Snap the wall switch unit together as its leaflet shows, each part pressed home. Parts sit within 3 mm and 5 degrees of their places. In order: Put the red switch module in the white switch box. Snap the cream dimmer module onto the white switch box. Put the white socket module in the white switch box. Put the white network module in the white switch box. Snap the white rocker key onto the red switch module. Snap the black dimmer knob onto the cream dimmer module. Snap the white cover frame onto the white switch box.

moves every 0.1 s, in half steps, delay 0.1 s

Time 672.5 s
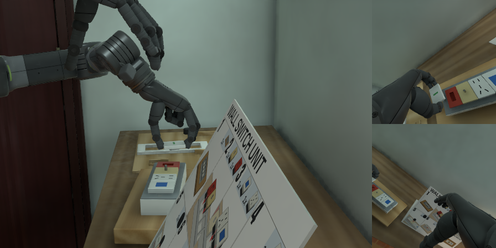C515 R477522417497600500600503506096t515488623i521606624m504606625r487607622l472604602e435506349 L494577496498600497400498495041t516480624i524424625m507425625r490457555l478458550e438540570

L486514465499520499500
L490518478499514499500
L494514489
L496508496t500480496
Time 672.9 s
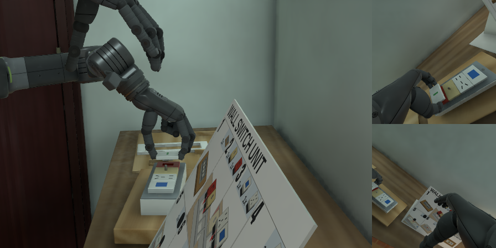C515 R477523417497600500600503506096t515488623i521606624m504606625r487607622l472604602e435507349 L491580490498600496400499508041t516480624i524424625m507425625r490457555l478458550e439543568

L497502500
hold
hold
hold
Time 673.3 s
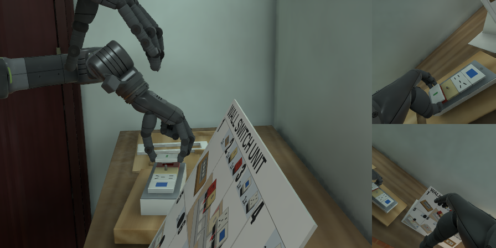C515 R477522417497600500600503506096t515488623i521606624m504606625r487607622l472604602e435507349 L491581490498600496400499508041t515481624i524425625m507425625r490457555l478458550e439543568

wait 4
L500502503500500503500
L502504504
L501506501500502503500
L500508500
L497510500
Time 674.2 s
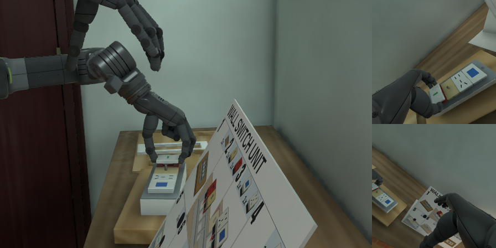C515 R477522417497600500600503506096t515488623i521606624m504606625r487607622l472604602e435507349 L492582490497600496400497509041t515481624i524425625m507425625r490457555l478458550e439544568

L497512500
L499512501t502480495i499509498
L499512501
L499512501
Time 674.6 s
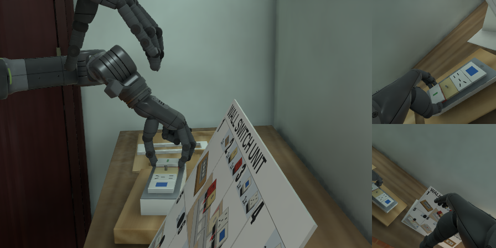C515 R477522417497600500600503506096t515488623i521606624m504606625r487607622l472604602e435506349 L492584490497600496400497509041t515481624i524425625m507425625r490457555l478458550e439545569

hold
hold
L497502500
L497494500
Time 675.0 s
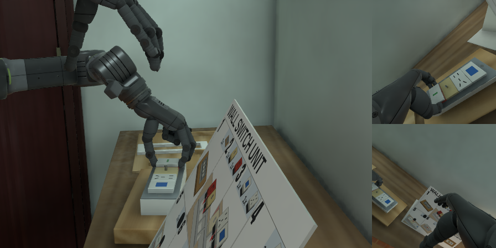C515 R477523417497600500600503506096t515488623i521606624m504606625r487607622l472604602e435507349 L492584490497600496400497509040t515481624i524426625m507425625r490457555l478458550e439545569

hold
hold
L497496500
hold
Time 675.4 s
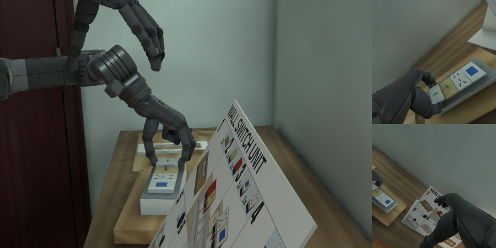C515 R477523417497600500600503506096t515488623i521606624m504606625r487607622l472604602e435507349 L492584490496600496400497509041t515481624i524425625m507425625r490457555l478458550e439545568

hold
Lt501490499i500504500m499505499
L499496501t500499500i500501500m500501500
Lt500501500i500499500m500499500
Lt500501500i500499500m500498500
Lt500502500i500498500m500498500
Lt500502500i500497500m500497500
Lt500507500i500493500m500494500r500502504l500501503
Lt500506500i500495500r500501503
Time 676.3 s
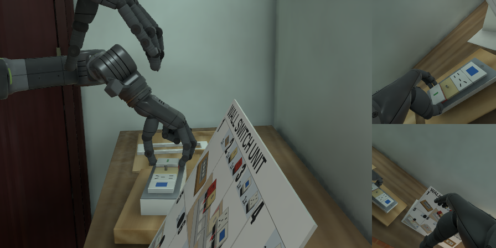C515 R477522417497600500600503506096t515488623i521606624m504606625r487607622l472604602e435506349 L492584490496600496400497509047t515484624i524422625m506422625r490457555l478458550e439545569

Lr500502507l501502506
Lr500501504l500501503
L499486507
L500466521r500500502l500500502
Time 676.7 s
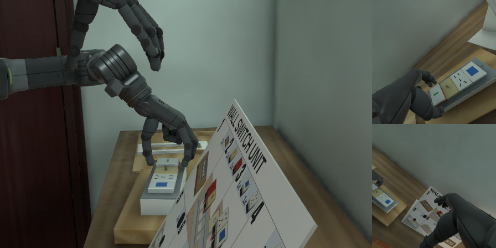C515 R477522417497600500600503506096t515488623i521606624m504606625r487607622l472604602e435507349 L492584490496600496400497509058t515490624i524417625m506417625r490459562l479460556e439545569

L502460548e472478531
L505470580r500500503l501501503e449484551
L508482602499500499500l500500502e432496560
L510492609e426504557
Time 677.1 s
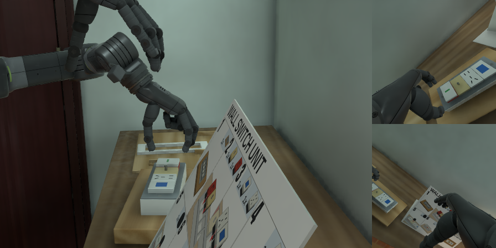C515 R477523417497600500600503506096t515488623i521606624m504606625r487607622l472604602e435507349 L492578500496600496400497509058t515490624i524417625m506417625r490459564l479461558e433542575

L510500609l500500501e426506549
L510500609
L508500607500498497500
L510502609
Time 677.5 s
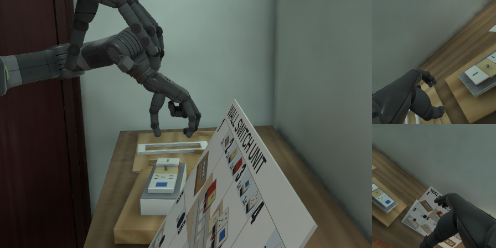C515 R477522418498600500600502506096t515488623i521606624m504606625r487607622l472604602e435506349 L495577522497600495400498509058t515490624i524417625m506417625r490459565l478461560e418542585

L510500609
L508500607499500499500
L508500610
L508502610
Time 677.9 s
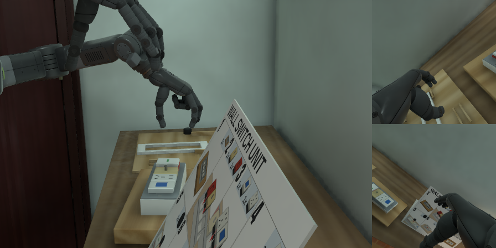C515 R477523418497600500600503506096t515488623i521606624m504606625r487607622l472604602e435506349 L497578545498600495400499509058t515490624i524417625m506417625r490459566l479461560e405543591

L507504606500500497500
L507504603
L507506603
L508504604
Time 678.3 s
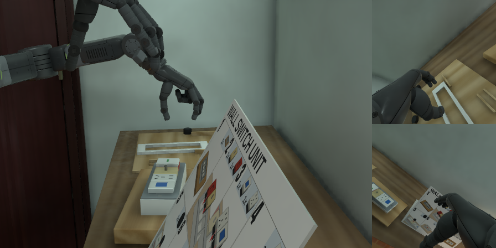C515 R477522418497600500600503506096t515488623i521606624m504606625r487607622l472604602e435506349 L498579568500600494400500509058t515490624i524417625m506417625r490459566l479461560e398544593

L510504609500500497500
L510504609e510496498
L506508600
L506510586
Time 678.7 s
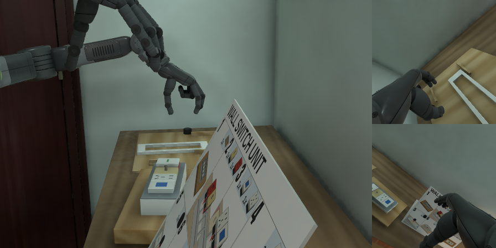C515 R477522418497600500600503506096t515488623i521606624m504606625r487607622l472604602e435506349 L500581591500600493400501509058t515490624i524417625m506417625r490459566l479461560e398544593

L505514563
L503516541
L501514520501498499500
L499512507
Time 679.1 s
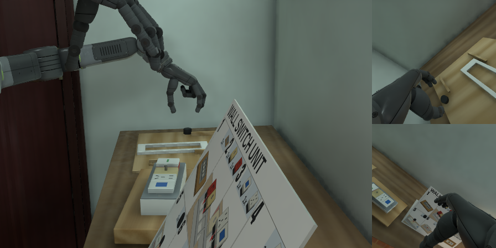C515 R477522418497600500600503506096t515488623i521606624m504606625r487607622l472604602e435506349 L502584606501600493400501509058t515490624i524417625m506417625r490459566l479461560e402545592

L497506500
hold
hold
hold
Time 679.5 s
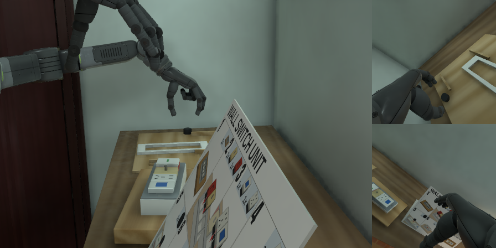C515 R477522418497600500600503506096t515488623i521606624m504606625r487607622l472604602e435506349 L502586607501600494400502508058t515490624i524417625m506417625r490459566l479461560e402545592

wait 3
L500518494t500494500i500505500m500505500
L501538493
L501546493500502500500i500505500m500505500
L501538496t500496500i500504500m500504500
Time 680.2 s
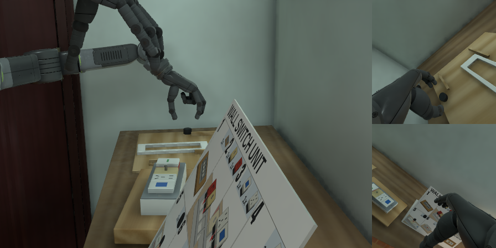C515 R477522418497600500600503506096t515488623i521606624m504606625r487607622l472604602e435506349 L502590606501600494400502508050t515486624i524421625m506420625r490459566l479461560e402546592

L501530499i500501500m500502500
L500524497t500491499i499504500m500504499r500500498l500500498
L500516497t499500500i500501500m500501500r500500501l501500500
L498508496t500493499i500505499m500504499r500500499l500500499
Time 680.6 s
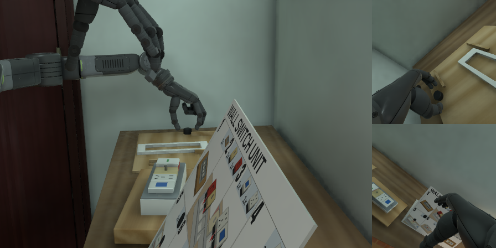C515 R477522418497600500600503506096t515488623i521606624m504606625r487607622l472604602e435506349 L503598606501600493400502509042t515481624i524424625m506424625r490459565l478461559e403548591

Lt500503500i500499500m500499500r500500501l500500501
L499498499
Lt500504501m500498501
hold
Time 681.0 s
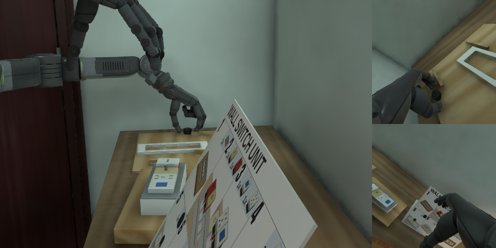C515 R477522418497600500600503506096t515488623i521606624m504606625r487607622l472604602e435506349 L503599606501600494400502509039t515480624i523426625m506425625r490459565l479461559e403549591

hold
Lt500495500i500505500m500505500
Lt500489500i500511500m500511500
Lt500487500i500511500m500512500
Lt500495500i500505500m500505500
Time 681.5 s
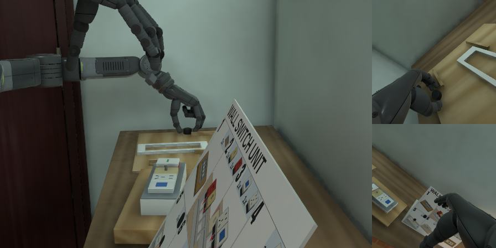C515 R477522418497600500600503506096t515488623i521606624m504606625r487607622l472604602e435506349 L503599606501600493400502509028t515475625i523432625m506432626r490459566l479461560e403549591

Lt500495499i500502500m500503499l500500499
Lt501489497i500505499m500505498r500500497l500500497
Lt502483495i499508498m499508497l501500497
Lt501485495r500500497
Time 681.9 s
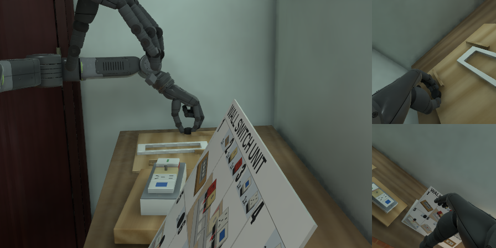C515 R477522418497600500600503506096t515488623i521606624m504606625r487607622l472604602e435506349 L503599606501600493400502509018t515469624i524436625m506436625r490459564l478461558e403549591

L499488499t501485496i499508498m500510497r500500497l501499498
L499472499l501499498
L499450499r500500497l500500498
L497428497t501484495i499506498r500500497l500500498
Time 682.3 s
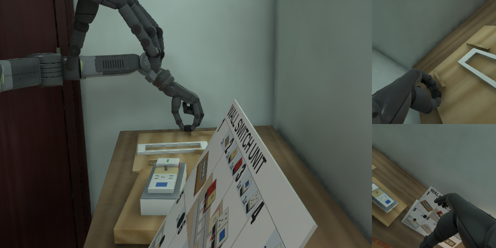C515 R477522418497600500600503506096t515488623i521606624m504606625r487607622l472604602e435506349 L503596606501600493400502509017t515469624i524438625m507437625r490459561l479460555e403548591

L497434497
L497464497m499508496r500499497l500499498
hold
hold
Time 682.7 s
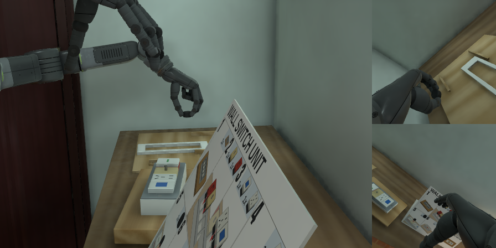C515 R477522417497600500600503506096t515488623i521606624m504606625r487607622l472604602e435506349 L503586606501600494400502509017t515469624i524438625m506437625r491459558l479460553e403546591

Lr499499499l500499499
hold
L498494496
hold
hold
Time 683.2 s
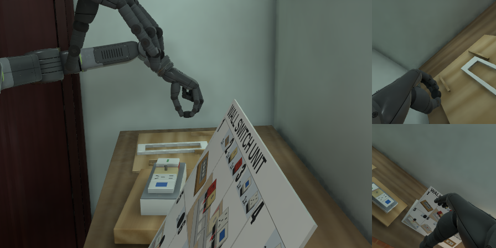C515 R477522418497600500600503506096t515488623i521606624m504606625r487607622l472604602e435506349 L503586606501600493400502509017t515469624i524438625m506437625r490458556l478458551e403546591

hold
L496486475
L495476446e483488506
L490474418e476486508
